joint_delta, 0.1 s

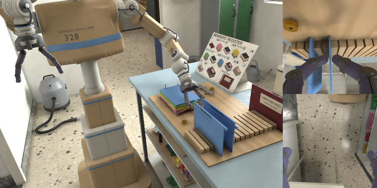R joints 126 8 -126 61 -84 45 45, 474 -217 393, 0 0 -100, 0 100 0, 126, tips 0 -74 146, 0 74 147. L joints 11 47 -26 88 -16 -29 -31, 519 420 84, 76 -1 -65, 2 100 0, 6, tips 0 12 146, 0 -11 146. Torso joints 653. Base. Camera 1349 -108 679, -85 26 -46, 34 93 -10

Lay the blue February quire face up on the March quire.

R504507510514498493508500 L493504502508504499502501t500500500i500500500 B512500500
